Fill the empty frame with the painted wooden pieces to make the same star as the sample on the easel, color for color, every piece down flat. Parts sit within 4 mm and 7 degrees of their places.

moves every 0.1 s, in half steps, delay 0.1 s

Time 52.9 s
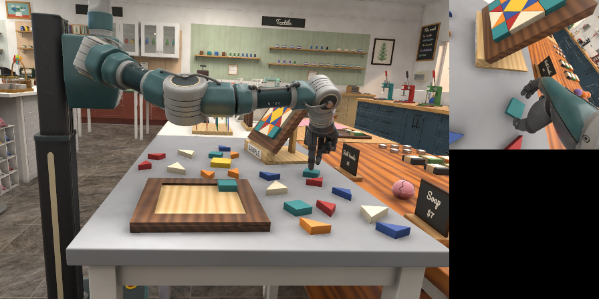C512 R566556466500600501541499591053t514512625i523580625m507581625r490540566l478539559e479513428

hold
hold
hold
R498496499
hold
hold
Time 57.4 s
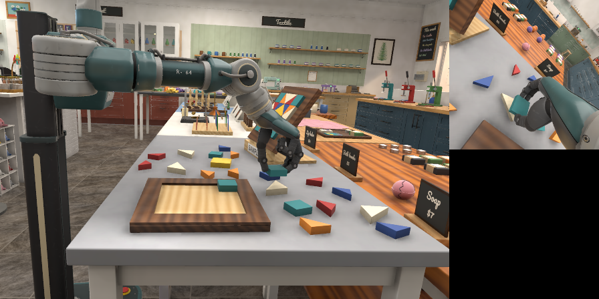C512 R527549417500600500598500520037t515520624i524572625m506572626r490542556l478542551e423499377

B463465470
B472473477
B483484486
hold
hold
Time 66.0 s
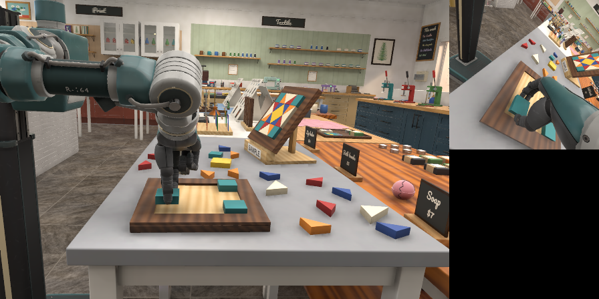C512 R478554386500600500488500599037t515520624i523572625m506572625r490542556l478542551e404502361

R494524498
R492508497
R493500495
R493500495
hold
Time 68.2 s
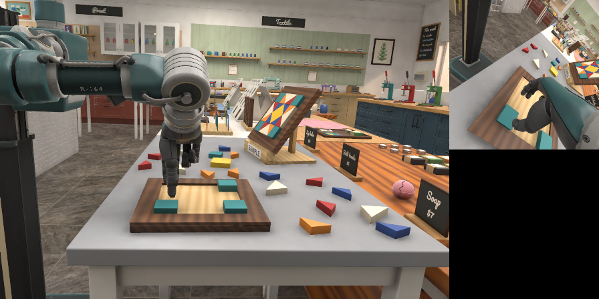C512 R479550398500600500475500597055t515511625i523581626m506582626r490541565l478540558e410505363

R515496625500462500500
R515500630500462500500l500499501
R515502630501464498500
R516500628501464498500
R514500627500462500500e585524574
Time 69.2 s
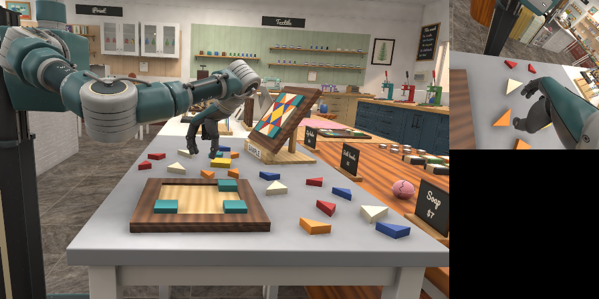C512 R490550467500600500417500556053t515513624i523581626m506582626r490540566l479539560e453515400

R514498627501464498500e563466612
R515498625500464500500e554466623
R515502625500462500500e544464633
R514508627501462498500e534456641
R512516608501470498500e520460629
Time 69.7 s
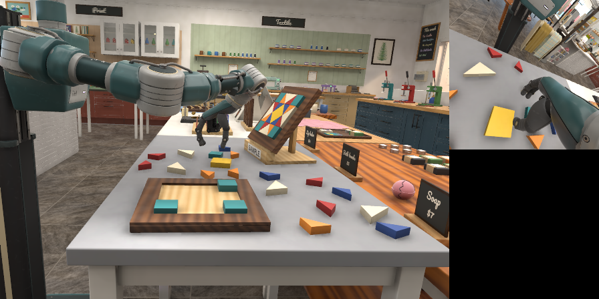C512 R495550496499600500404499529053t515513624i523581626m506582626r490540566l479539560e467506433

R507530573501480498500e505486594
R503534538501488498500
hold
R498504503
hold
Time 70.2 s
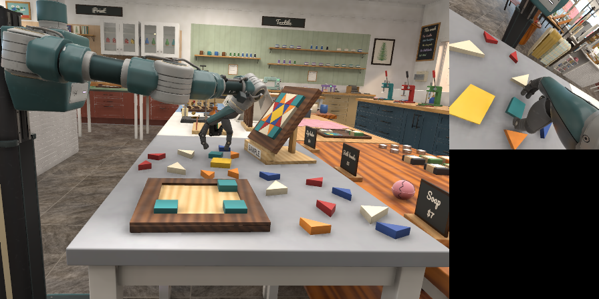C512 R496556507500600500402500519053t515513624i523581626m506582626r490540566l479539560e468504446

hold
hold
R499514502
R498526503
R498528503
R498518503
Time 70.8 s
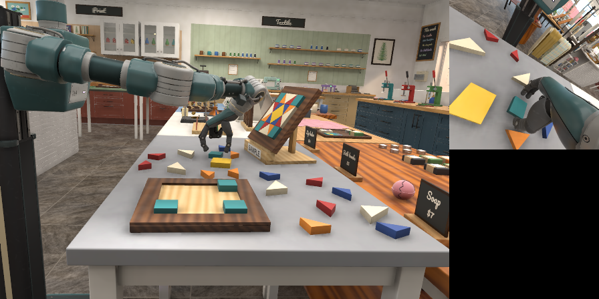C512 R496560507500600500402500519053t515513624i523581626m506582626r490540566l479539560e467507447

R497510500
hold
hold
hold
Rt500503500i500497500m500497500
Rt500508500i500492500m500491500
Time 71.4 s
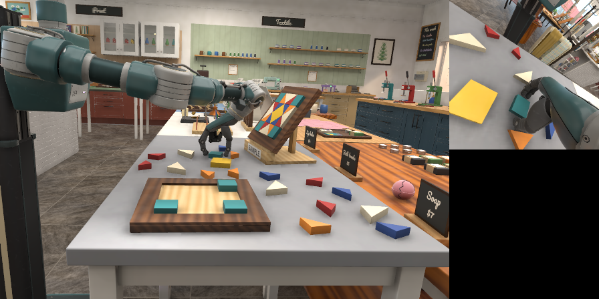C512 R496561507500600500402500519052t515513624i523580626m506581626r490540566l479539560e467507447

Rt500512500i500488500m500488500
Rt500507500i500492500m501492500
Ri500498499m500498499l500500499
Rt500508498i500498499m500498498r500500497l501501498
R497496500t501512498i500497499m500497498l501500497
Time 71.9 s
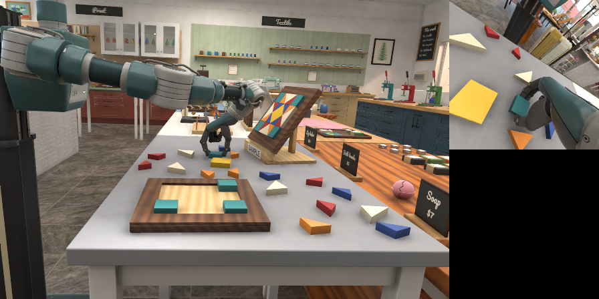C512 R496561507500600500402500519038t515520624i524573625m506573625r491540564l479539558e467507447

R497474498t501511498l501501497
R496450492500498500500t501511498i499494499m500494499r500500497
R488442465500496500500i499493499m500493499l500500498e507468461
R482452431498494499500r499500497l500500498e506462429
R477470401500492500500r499500497l500500498e498472401
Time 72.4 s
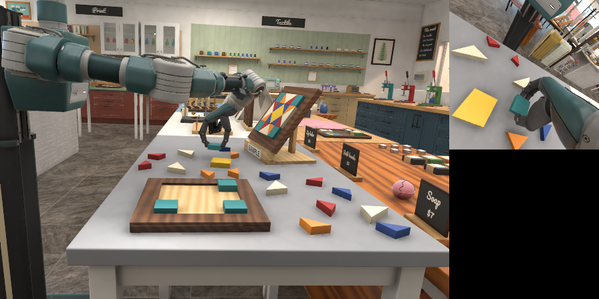C512 R494550497501600500401501516037t516521624i523573625m507573626r490540560l479540555e468501438

R472486383499490502500e488486392
R469496376499488502500r500501497l500501498e478478387
R469500376499488502500e471478392
R468500378499488502500e463486396
R469502376499488502500r500501499l500501499e458482403
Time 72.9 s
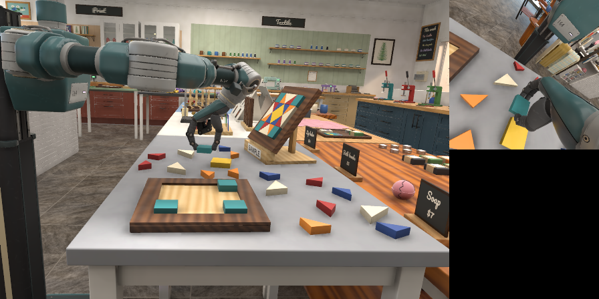C512 R487549468500600500400500506037t516521624i523572625m507573626r490541557l478541552e461496409

R468502375499488502500e451476405
R468502375500488500500e446478409
R469502376500488500500r500501499l500500499
R471498380499488502500
R470498382497488500500
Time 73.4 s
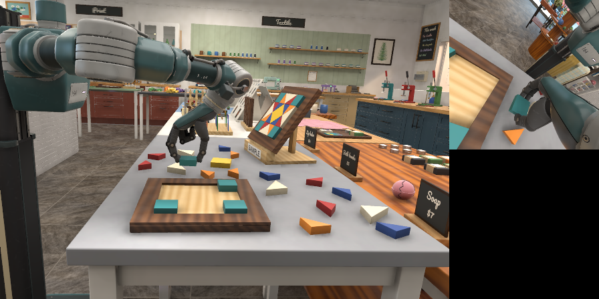C512 R479550436500600501400500496037t516521624i523572625m507573626r490542556l478542551e447492386

R470500389497488500500
R476506415
R484512445499494502500
R493510475
hold
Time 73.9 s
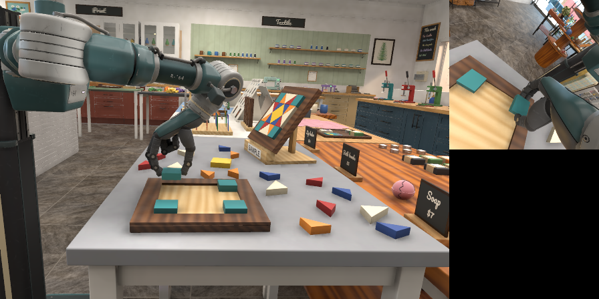C512 R474552416500600500401500489037t516521624i523572625m507573626r490542556l478541551e435493375

hold
hold
R499506502
R500516503498502499500
R500526503
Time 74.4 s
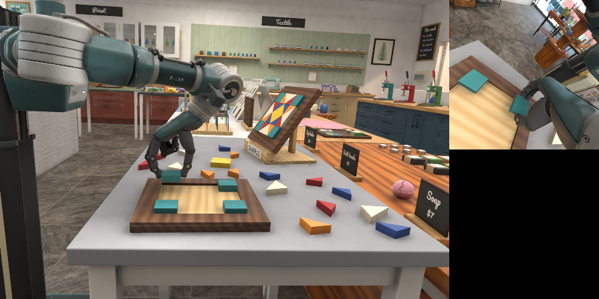C512 R474553416500600500401500489037t516521624i523572625m507573626r490542556l478541551e436494376

R499532502
R495522504
R491506506e503474500
R490502508
R491502509t501513498i500496500m499497499r499501500
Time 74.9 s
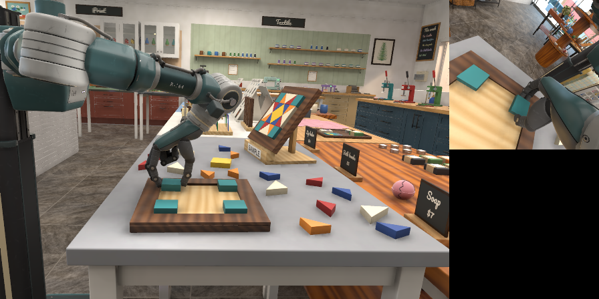C512 R473557417500600499401500489036t516520624i524571625m507571625r490542556l478541551e437492376

hold
hold
hold
Rt501506499i500498499m500498499
Rt500499500i500499500m500499500
Ri500501500m500501500
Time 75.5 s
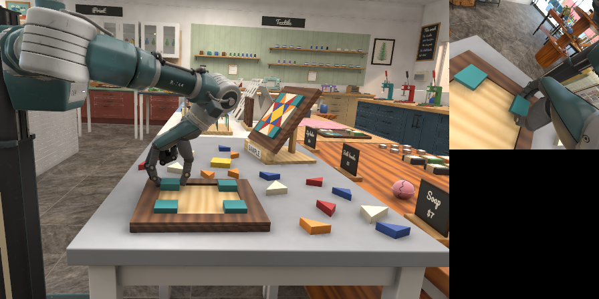C512 R473557418500600499401500489038t516519624i524572625m506572625r489543556l478541551e437492376

Rt500499500i500502500m500502500
Rt500499500i500503500m500503500
Rt500498500i500504500m500504500
R496500502t500495500i500510501m500508501r500498503l501499503
Ri499511501m500508501r500499503
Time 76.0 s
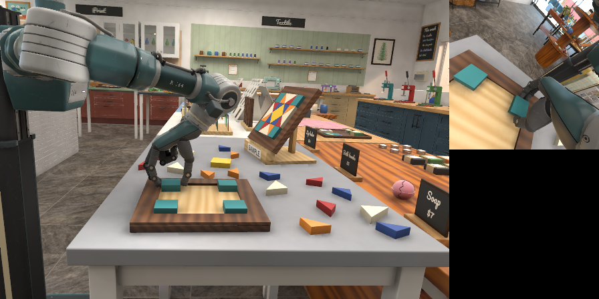C512 R473557418500600499401500489044t515515625i524574625m506576625r489542557l478541551e437492376

R497500500t500498500i499511501m500508501r501498506l501498506
Ri499507500r500500504
R498490503l500500503
R496468509501498498500r500500502l500500502
R495456535501492498500i501498500m501499500r500500502
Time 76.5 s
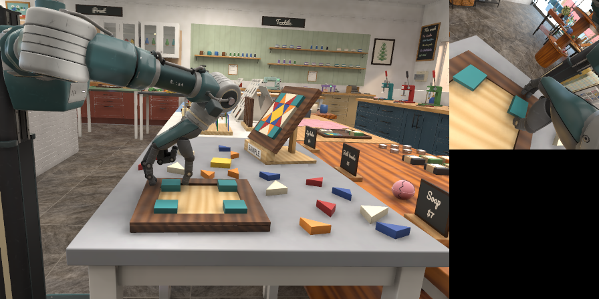C512 R473555418500600500401500489056t515513625i523585625m506583626r490541563l478540557e436491376

R490462574500484500500i501496500m500497500r500500502l500500502e536482532
R489476607500480500500i500496500r500500502e556470553
R488488626500476500500i500497500l501500501e567476571
R486498629500474500500r500499501e569488582
R484506625500474500500r500499501e564498586
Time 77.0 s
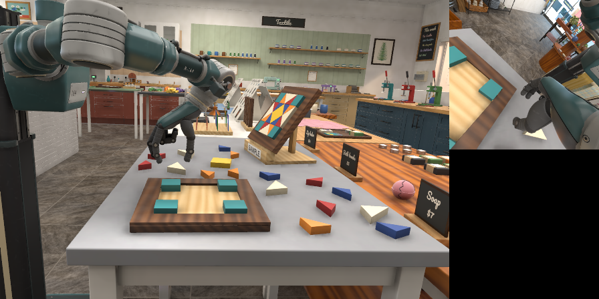C512 R471549444500600500404500471052t515513625i524580626m506581626r490541565l479539559e450486391

R485518606500478500500e553506581
R489532575502484501500
R495534543502492501500
R497520518
R497504505
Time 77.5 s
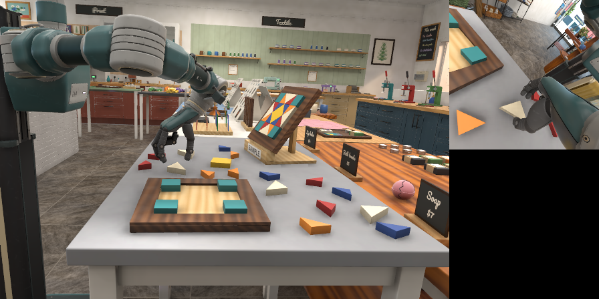C512 R469556461500600500409500459052t515513625i524580626m506581626r490540566l479539559e459489405

hold
hold
R499512502t500502500i500499500m500499500
R498526499t500506499i500497499m500496499r500500499l500500499
R498528499t500501500i500499500m500499500r500501500l500499500
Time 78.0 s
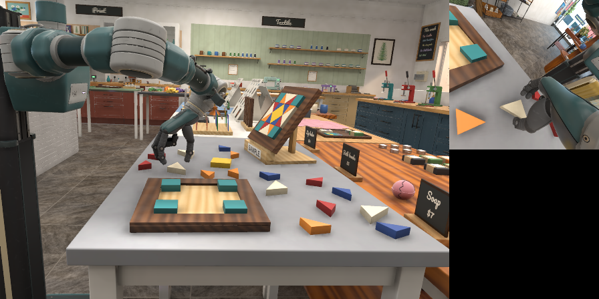C512 R469558461500600500409500459049t516515624i524579625m506579625r490540566l479539559e459490404

R499518502t500505500i500497500m500497500r500500499l500500499
R498510503t499499500i500500501m501500500r500500501l500500501
hold
R497500500i500501500m500501500
Rt500499500
Rt500503500i500496499m500497500
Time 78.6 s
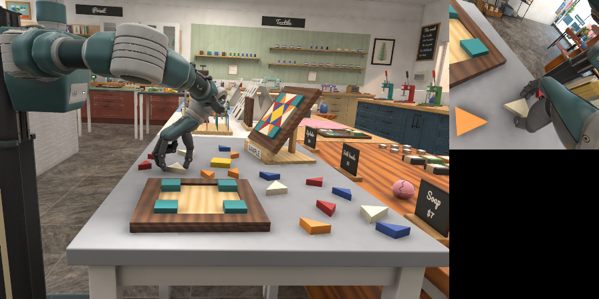C512 R469561461500600500409500459047t515516624i524578626m506578625r490540566l479539560e460492405

Rt500508500i500490500m500491500
Rt500512500i500488500m500488500
Rt500511500i500490500m500489500
Rt500502499i500500499m500500499r500500499l500500499
Rt501506498i499499499m500499498r500500497l500500498
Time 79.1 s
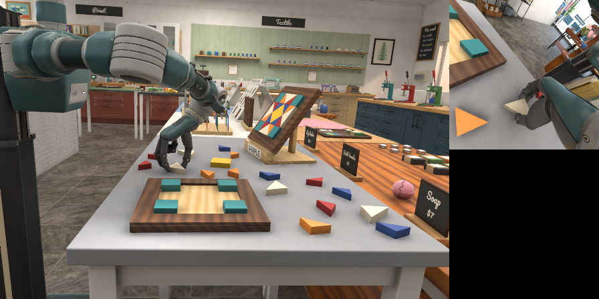C512 R469561461500600500409500459031t515523625i524568626m506569626r490540566l479539560e460492405

R499494502t501510497i499498498m500498497l501500497
R500470500i499496499m500496499r500500497
R502446494500506500500t501509498i499494499m500494499r500500497l501501497
R507444469500528500500r500500497e477470460
R515456440500552500500r500500497l500500498
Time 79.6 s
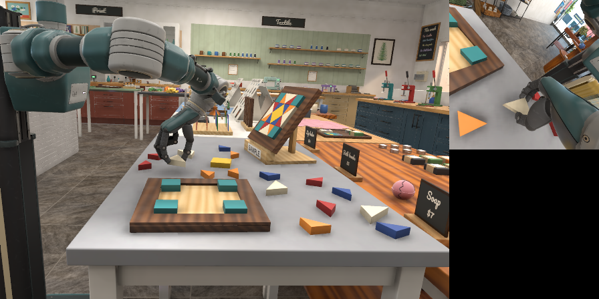C512 R471551457500600500404500472030t515524624i524569625m506570625r490540561l479540555e457488401

R524476419500570500500r500500497l500500498
R530490411500580500500
R532496408498584499500r500501497l500501498e436504424
R531498410498584499500e433502429
R530498411500582500500e433504439
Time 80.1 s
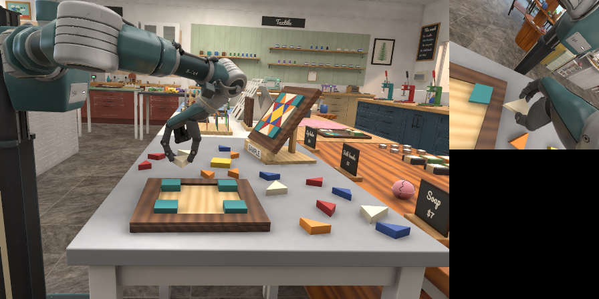C512 R478549435500600500407500536030t515524624i524569625m506569625r490541558l478541553e441488380

R528500410500582500500t500510499r500501499l500501498e434508444
R530498409498584499500e435510450
R532494408498584499500e433504456
R531496407498584499500t500510498m500496499r499501499e439506462
R532496408498582499500e440506468
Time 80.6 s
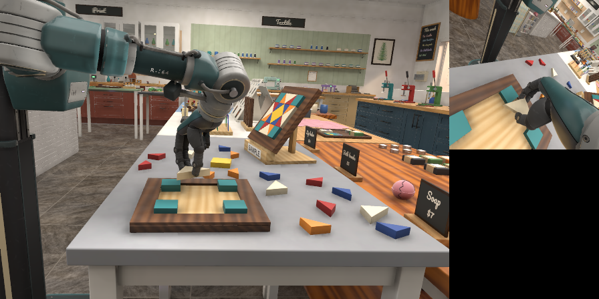C512 R486549411499600500457500590030t515524624i524569625m506569625r490542556l478541551e424489368

R531496410500582500500
R529500413501580498500
R522506433500562497500
R514512456498540499500
R507508483498520499500
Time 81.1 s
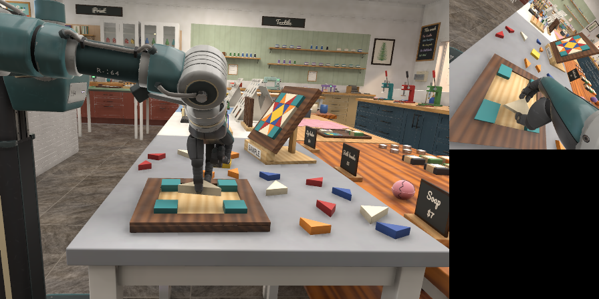C512 R493550391499600500516500599030t514524624i524569625m506570625r490542556l478542551e413491363

hold
hold
R496498502
hold
hold
R499506502
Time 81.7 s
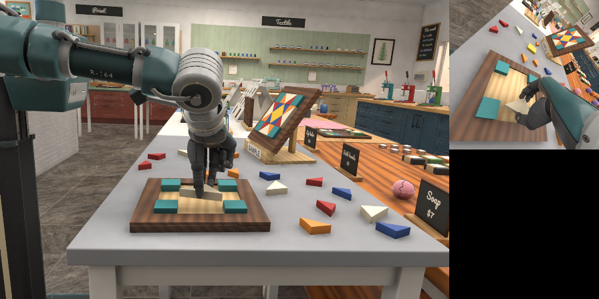C512 R493551390500600500519500598030t514524624i524569625m506570625r490542556l478542551e412491363

R499516502500502500500
R499528502
R497534500500498500500
R496522492500478500500
R494508481500460500500
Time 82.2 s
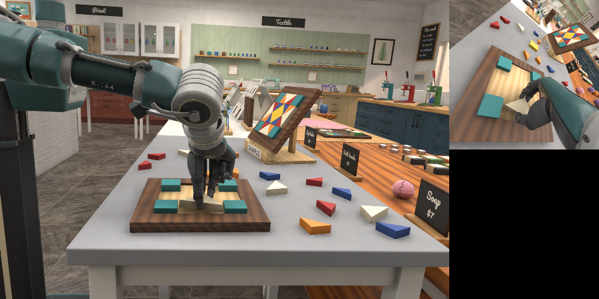C512 R493557389499600500514500599030t514524624i524569625m506570625r490542556l478542551e414492363

R495498482500458500500e539498515
R496500485500468500500e530498513
R496498492498482499500e519498508
Re509502504
hold
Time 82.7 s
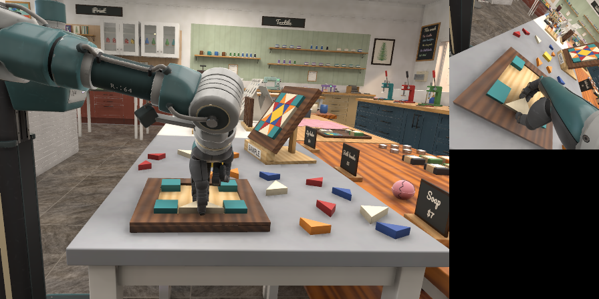C512 R493557386500600500490500599030t514525624i524569625m506570625r490542556l478542551e420492366

hold
Rt501507498i499496499
R498500499t500502500i500498500m500498500
Rt500499500i500501500m500501500
R497500498t500498500i500501500m500501500
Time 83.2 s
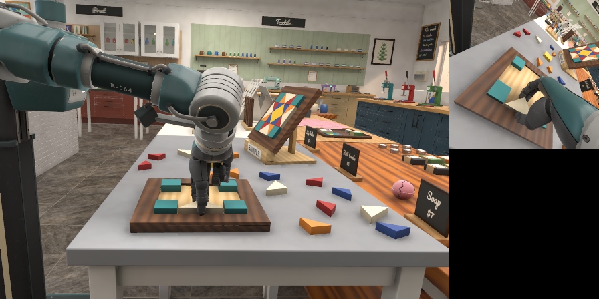C512 R493557386500600500490500599032t515525624i524571626m506572626r490542556l478542551e420492366

Rt500498500i500501500m500502500
Rt500497500i500501500m500502500
Rt500493500i499504499m500505499r500499501l500499501
Rt500492500i499505499m500505499r501497503
Rt501492500i499505499r500498506l500499504
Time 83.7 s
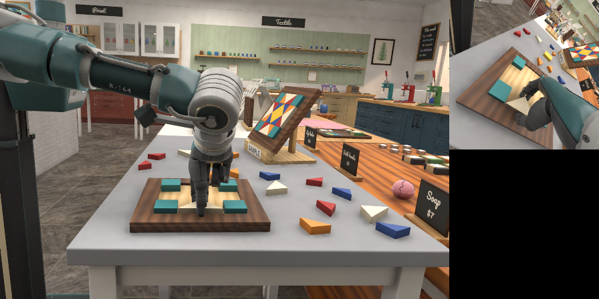C512 R492557385500600500490500600043t514519624i524576625m506577625r490541557l478541551e420492366

Rt501494500i500502500m501500500
R498494503m500499500l501499506
R494474508500496500500r500500502l501500503
R488454521500492500500t500502500i500499500m500499500r500500502l500500503
R476456556500480500500t500503500r500500502l500500502
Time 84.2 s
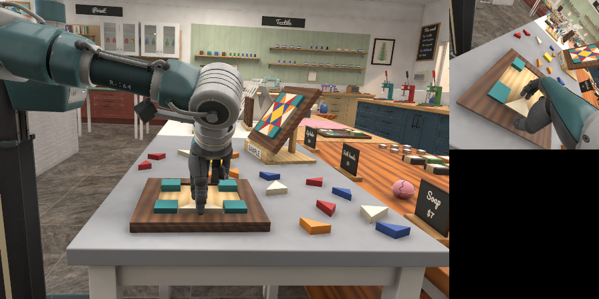C512 R492553387500600500488500599049t515513624i524578625m506578625r490540563l478540557e419491365

R463472591500468500500r500500502e499488502
R456488613500460500500r500500502
R451494619500458500500
R448498620502456501500r500500501l501499501
R447498622502454501500e533494518
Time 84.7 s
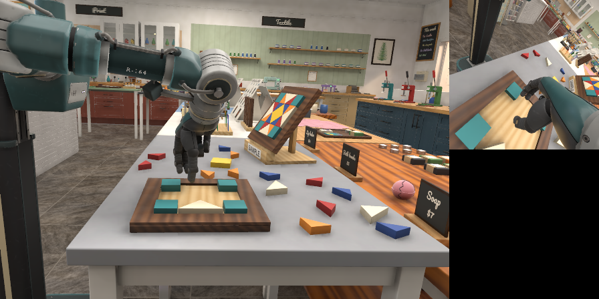C512 R480549417500600500451501587046t515516624i524577625m507577625r490540566l479539559e421490366

R447500622502454501500e548494526
R447500622500456500500e552494531
R444500622500456500500e559494538
R443500621502456501500e564494547
R443498621502456501500e573492560
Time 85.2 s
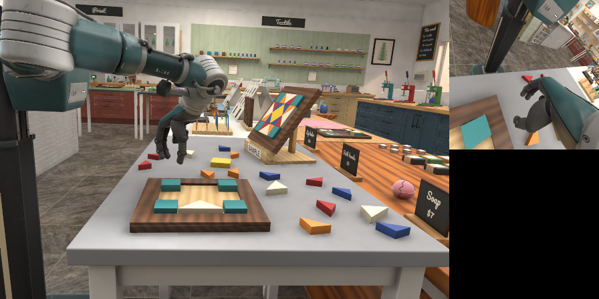C512 R468549446500600499423501564046t515516624i524577625m507577625r490540566l479539560e435488376

R443498624502456501500
R443498624500456500500
R445498620500456500500e577496595
R448502620502456501500e574498607
R452508615502458501500e567504620
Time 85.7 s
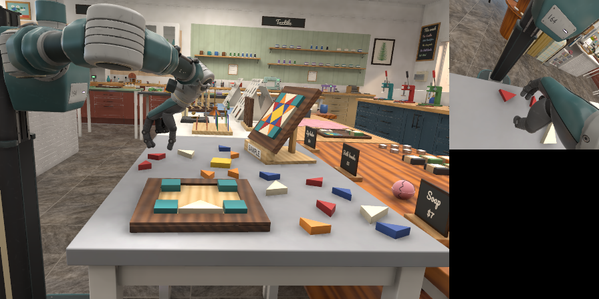C512 R454549478500600499404500529046t515516624i524577625m507577625r490540566l479539560e456486399

R463526589502468501500
R474538558501478498500
R487530525
hold
R499500502
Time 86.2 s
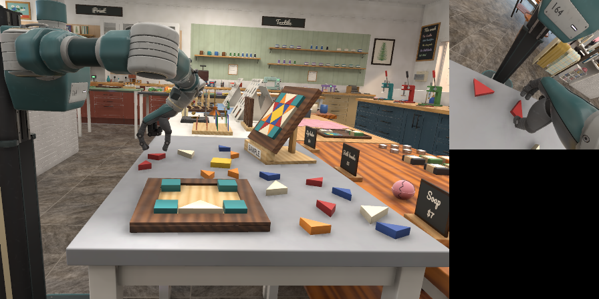C512 R449555491500600499401500512046t515516624i524577625m507577625r490540566l479539560e464490415

hold
hold
hold
R499514502t500501500
R499528502t500506500i500498501m500497500r500500499l500500499
R499530502t500501500i500500501m500499500r500501500l500501500
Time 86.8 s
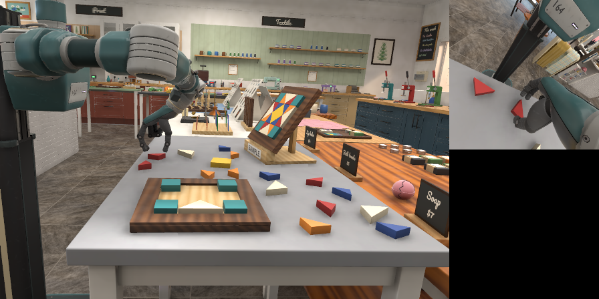C512 R449558491500600500401500512044t515517624i524577625m507576625r490540566l479539560e464492415

R499520502t500505500i500498500m500497500r500500499l500500499
R499510502500500500500t500499500m500501500r500500501l500500501
hold
Rm500501500
Ri500501500
Rt500502500i500498500m500498500
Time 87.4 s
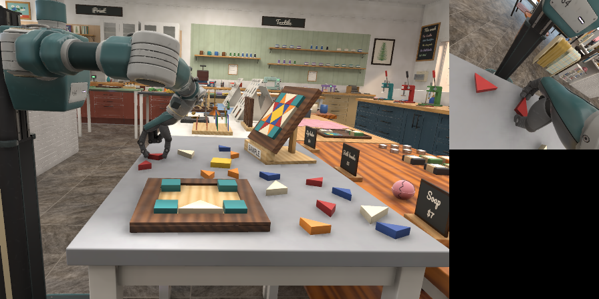C512 R449561491500600500401500512042t515518624i524575625m507576625r490540566l478539560e464493415

Rt500508500i500492500m500492500l500500499
Rt500511500i500489500m500488500
Rt500511500i500489500m500488500
Rt500500499i500501500m500501500
Rt500504498i499502499m500501498r500501498l501500499
R497496500t500507498i499501499m500500498r500500497l501501497
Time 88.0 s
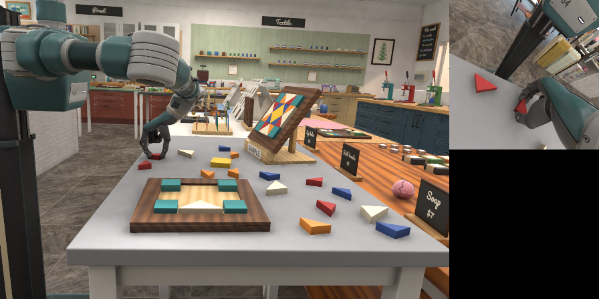C512 R449561491500600500401500512028t515525624i524567625m506568626r490540566l478539559e464493415

R497474500t500505499m500497498
R501448496500506500500t500505499i500496499m500495499r500500497
R511442471500526500500r500500497l500500498e479462449
R523452443500546500500l500500498e460464411
R531470417500564500500t500506499r500500497l500500498e435480379
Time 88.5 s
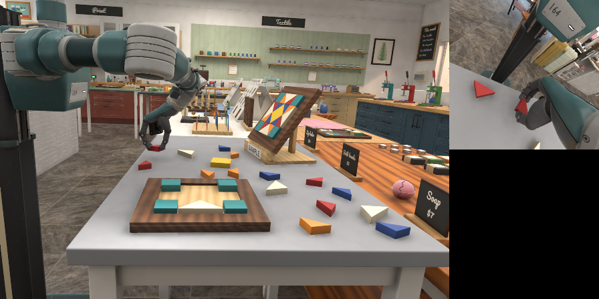C512 R451551487500600500403500524026t515527624i524567624m506568625r490540562l479540556e460487405

R535486405500574500500i499498500l501501498e417498371
R538494400500580500500r500501497l500501498e401504373
R538498400500580500500e394504387
R538500400500580500500i499497500m500495499r500501498l500500498e389504403
R538502400499580502500
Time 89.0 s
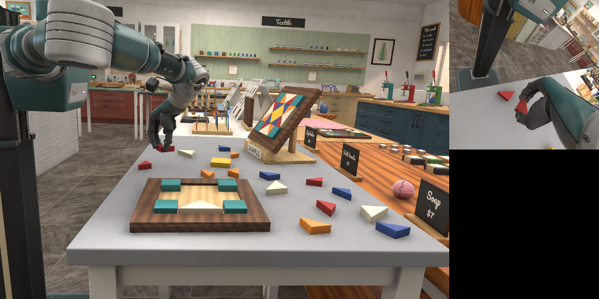C512 R461549461500600500439500580026t515527624i524567625m506568625r490541558l478541553e434487374

R538502397500580500500
R534502395498578499500t500507499i500497499r500501499l500501499
R535500393498578499500
R537500394498580499500
R538500397498580499500r499501499
